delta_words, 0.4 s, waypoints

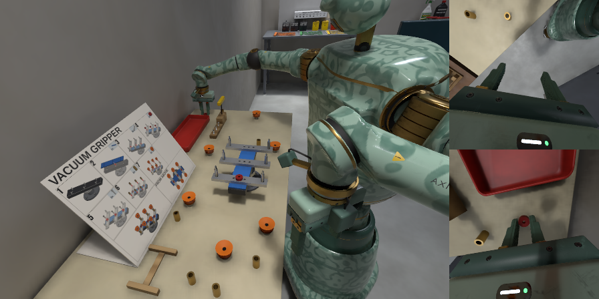R -146 552 1211, 0 100 1, -97 0 22, 23. L 140 384 268, 0 100 1, 93 0 38, 74. Base. Camera 566, -4 55 83, 100 7 0

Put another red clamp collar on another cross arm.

R up 12 near 2 tipaway 0 close 23 L down 1 away 1 tipaway 1 B500500500
